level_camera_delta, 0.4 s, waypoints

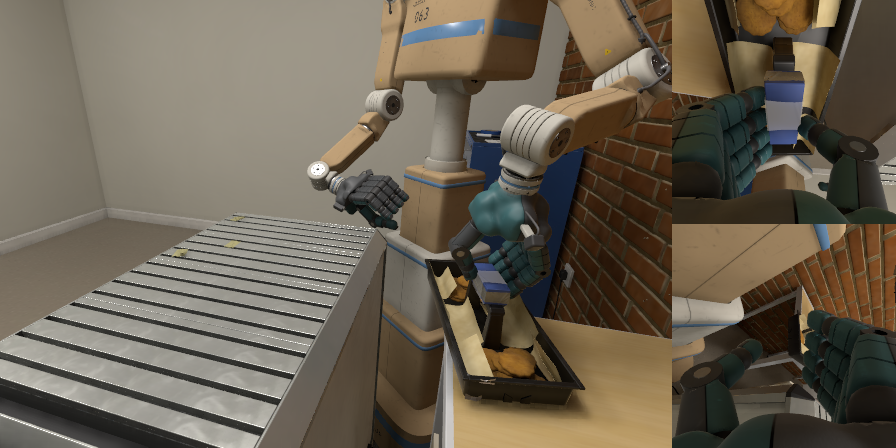R 166 321 982, 80 29 -53, -4 -85 -53, 56, tips 0 -43 180, 43 39 183, 14 39 183, -14 39 183, -43 39 183. L 292 306 604, -1 97 26, -100 -2 6, 34, tips 0 30 179, 43 -29 183, 14 -29 183, -14 -30 183, -43 -29 183. Camera 326, 1 34 94, 100 -2 0

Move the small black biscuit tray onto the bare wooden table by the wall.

R492495506500500500501t500500500i500500500m500500500r500500500l500500500 L507502425501504500485t500481495i500509497m500511497r500511497l500508498
